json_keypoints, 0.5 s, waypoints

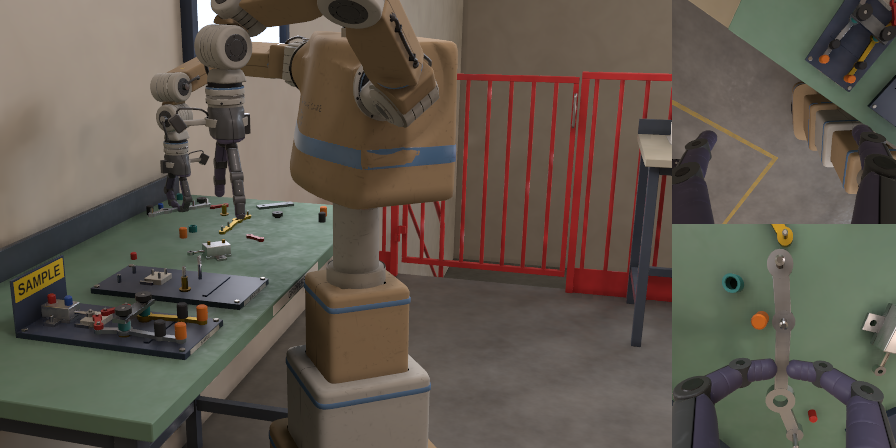R 304 -438 940, 1 -1 -100, -29 96 -1, 7, tips 0 -14 129, 0 10 130. L 338 314 1152, 0 0 -100, 0 -100 0, 126, tips 0 75 146, 0 -74 147. Base. Camera 609 1573 1472, -32 -91 -27, -94 34 0
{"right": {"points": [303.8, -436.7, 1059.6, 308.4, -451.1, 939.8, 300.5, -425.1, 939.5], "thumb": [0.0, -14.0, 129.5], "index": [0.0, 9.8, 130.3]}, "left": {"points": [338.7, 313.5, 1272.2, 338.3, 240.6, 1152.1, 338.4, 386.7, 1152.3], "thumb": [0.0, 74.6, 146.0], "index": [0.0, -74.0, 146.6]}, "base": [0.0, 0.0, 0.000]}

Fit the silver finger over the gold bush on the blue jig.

{"right": {"points": [317.6, -237.9, 1060.4, 316.1, -247.8, 940.4, 320.2, -228.2, 940.4], "thumb": [0.0, -9.7, 127.2], "index": [0.0, 2.8, 126.9]}, "left": {"points": [338.4, 314.7, 1272.0, 338.3, 241.6, 1152.1, 338.4, 387.7, 1152.0]}, "base": [0.0, 0.1, 0.000]}
